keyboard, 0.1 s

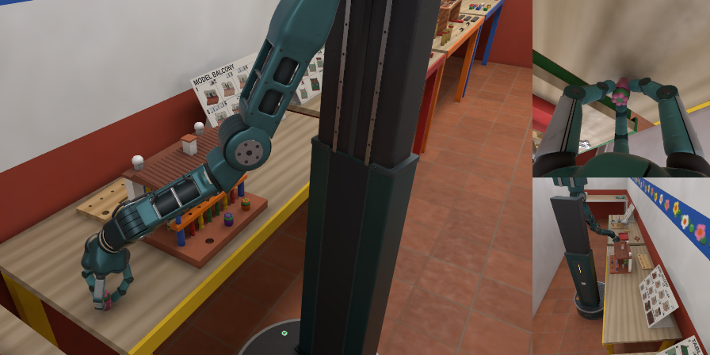R -360 742 686, -19 97 -13, 88 11 -46, 23, tips 0 -19 152, 18 10 152, -16 9 153. Base. Camera 774, 0 53 85, 100 0 0

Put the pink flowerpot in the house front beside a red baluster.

> x15
